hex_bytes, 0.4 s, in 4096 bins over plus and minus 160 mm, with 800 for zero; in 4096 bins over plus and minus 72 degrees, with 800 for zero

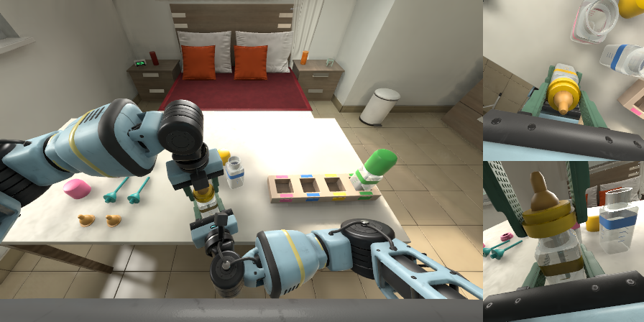R -104 457 247, -37 17 91, 93 0 37, 51. L -99 387 234, 0 100 0, 92 0 38, 54. Base. Head 0 49. Camera 511, 0 75 66, 100 0 0

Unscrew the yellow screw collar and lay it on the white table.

800800800800800800A287FB8048007FA8093C198A800800800800800
